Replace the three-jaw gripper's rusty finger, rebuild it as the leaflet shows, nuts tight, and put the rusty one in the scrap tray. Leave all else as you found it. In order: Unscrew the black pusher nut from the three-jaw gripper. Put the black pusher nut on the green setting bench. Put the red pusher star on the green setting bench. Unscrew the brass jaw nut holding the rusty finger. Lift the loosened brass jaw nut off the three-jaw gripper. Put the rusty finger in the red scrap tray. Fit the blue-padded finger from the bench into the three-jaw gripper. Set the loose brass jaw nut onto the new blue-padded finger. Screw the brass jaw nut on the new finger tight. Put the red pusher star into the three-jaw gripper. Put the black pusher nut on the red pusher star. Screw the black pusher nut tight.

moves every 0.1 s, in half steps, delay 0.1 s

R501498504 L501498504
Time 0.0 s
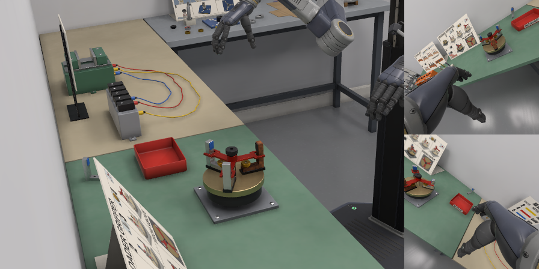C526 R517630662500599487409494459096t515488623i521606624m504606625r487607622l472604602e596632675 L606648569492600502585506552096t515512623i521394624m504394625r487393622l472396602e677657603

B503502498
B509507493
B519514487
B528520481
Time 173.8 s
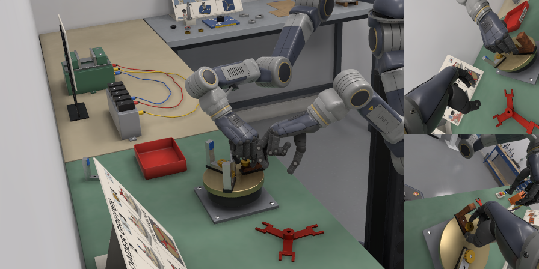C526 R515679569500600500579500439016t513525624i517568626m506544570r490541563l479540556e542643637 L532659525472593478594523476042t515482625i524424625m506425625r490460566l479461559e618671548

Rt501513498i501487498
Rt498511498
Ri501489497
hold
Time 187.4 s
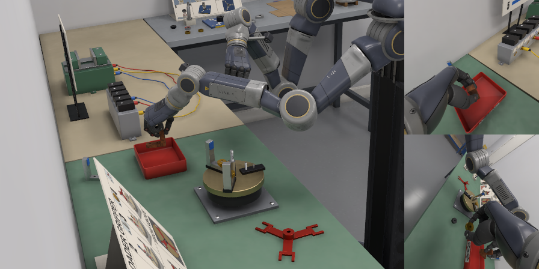C526 R515658638476596483515486402010t515529624i515563625m507545562r490543556l478542551e555678683 L456679624501594534600500496009t515465624i523441625m506442625r490458556l478459551e551647572

L507528496
L504532499500502500500
L502534501
L504534501
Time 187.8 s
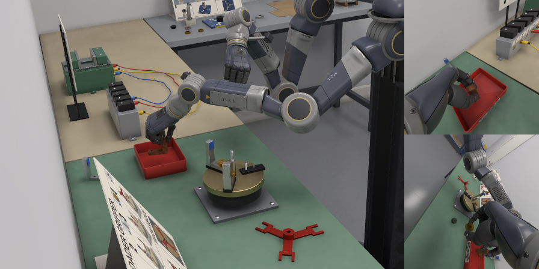C526 R515658638476596483515486402010t515529624i515563625m507545562r490543556l478542551e555678683 L457685624503594533600500492009t515465624i523441625m506442625r490458556l478459551e553649572

L504532499
L504528499t500486495i499507498m500509496
L502514501t500495499i500502500m500503499
Rt501510498 Lt500501500i500499500m500499500
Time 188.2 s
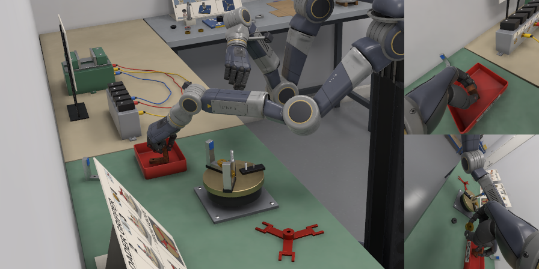C526 R515658638476596483515486402010t515529624i515563625m507545562r490543556l478542551e555678683 L457694624503594533600500492009t515465624i523441625m506442625r490458556l478459551e554651573

Lt500502500i500498500m500498500
Lt500503500i500496500m500497500
Lt500503500i500496500m500496500
Lt500511500i500488500m500487500r500500503l500501502
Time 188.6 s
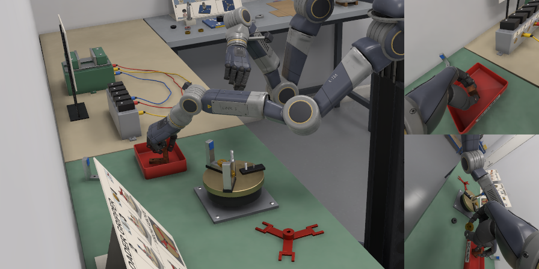C526 R515658638476596483515486402010t515529624i515563625m507545562r490543556l478542551e555678683 L457694624502594533600500492015t515469624i523438625m506439625r490458556l478459551e554651574

Lt500512500i500488500m500486500r500501504l501502505
Lt500510500r500502507l500501504
Lr500500504
Lr500499503l500500502
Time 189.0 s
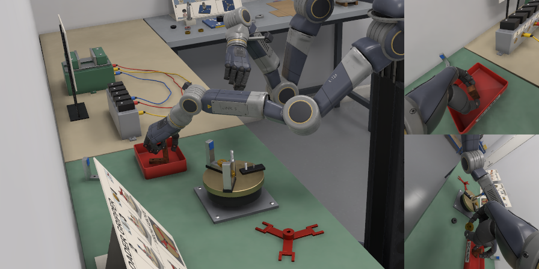C526 R515658638476596483515486402010t515529624i515563625m507545562r490543556l478542551e555678683 L457694624502594533600500492039t515480624i523426625m506426625r490459560l478460555e554651574

Lr500500502
Lr500500502
Ll500500502
Lr500500501
Lr500501501l501500502
hold
Lr500501501
hold
L503498497l500501500
hold
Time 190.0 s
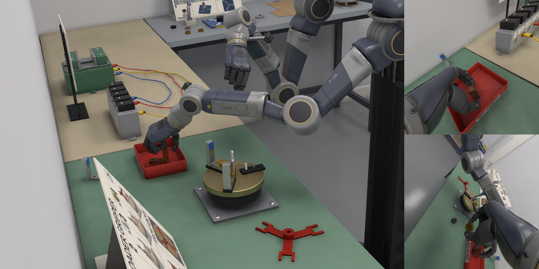C526 R515658638476596483515486402010t515529624i515563625m507545562r490543556l478542551e555678683 L457694624503594533600500492042t515482624i523425625m506424625r490460566l479460559e554651574

hold
hold
R502494499 L502494499
R502482499e500484500 L502482499e496478499
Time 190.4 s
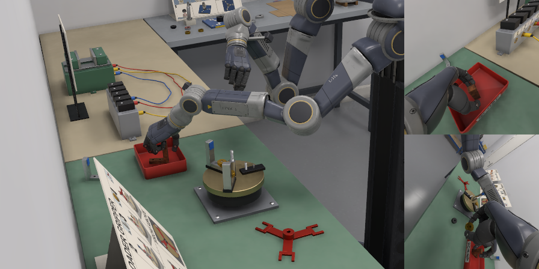C526 R515658638476596483515486402010t515529624i515563625m507545562r490543556l478542551e555678683 L457694623503594533600500492042t515482624i523425625m506424625r490460566l478461559e554651573

R502466499e502466501 L502464499e498460499
R504454501e500456500 L504452499e498452501
R504446501e491454498 L504446501e496452501
R502446499e491454497 L502446501e496452501
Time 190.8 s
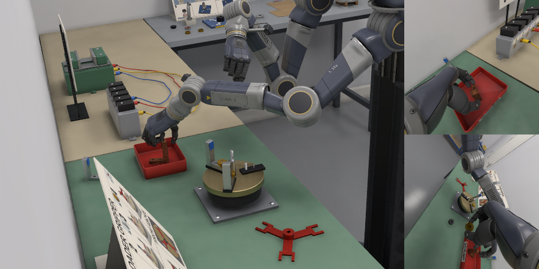C526 R515650638476596483515486402010t515529624i515563625m507545562r490543556l478542551e554672683 L457685623503594533600500492042t515482624i523425625m506424625r490460566l478461559e554645573

R502452499e495454497 L502450501e496454501
R502458499e500458500 L502456499e499456502
R502464501e507462502 L502464499e499458502
R502476501e514472504 L504476501e499466504
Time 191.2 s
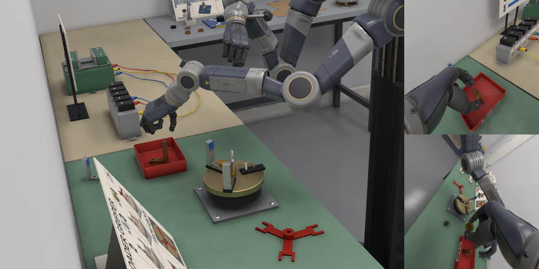C526 R515640638476596483515486402010t515529624i515563625m507545562r490543556l478542551e553662683 L457675623502594533600500493042t515482624i523425625m506424625r490460566l478461559e554635573

Re509488503
hold
hold
hold
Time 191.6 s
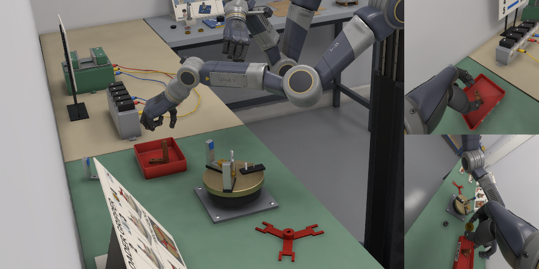C526 R515638638476596483515486402010t515529624i515563625m507545562r490543556l478542551e555658683 L457674623503594533600500492042t515482624i523425625m506424625r490460566l478461559e554631573

hold
L493486498497496503500
L482474497495490506500
L472464496492486509500
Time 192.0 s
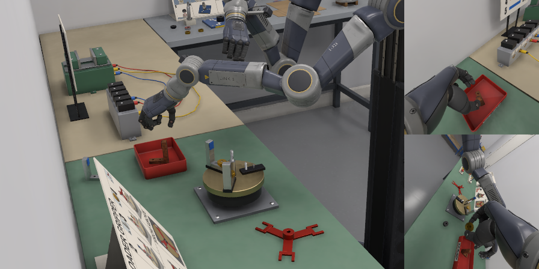C526 R515638638476596483515486402010t515529624i515563625m507545562r490543556l478542551e555658683 L455672623501595532600501495042t515482624i523425625m506424625r490460566l478461559e554631573

L465460494489480512500
L463456496490476514500
L463454496490476516500
L463452495488474516500
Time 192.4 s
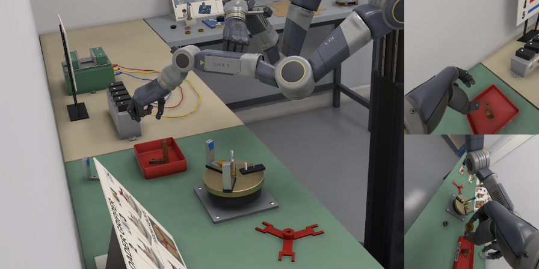C526 R515638638476596483515486402010t515529624i515563625m507545562r490543556l478542551e555658683 L447663622488596524599510510042t515482624i523425625m506424625r490460566l478461559e550626576

L463454495489474518500
L465456496493476517500
L467460493494480514500
L474466495495486512500
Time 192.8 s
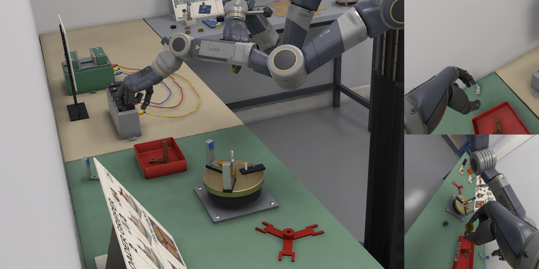C526 R515638638476596483515486402010t515529624i515563625m507545562r490543556l478542551e555658683 L438654620473595514594523526042t515482624i523425625m506424625r490460566l478461559e546620581

Rt502510497i501491498 L482474497496490507500
L491486498
L500494500501498502500
hold
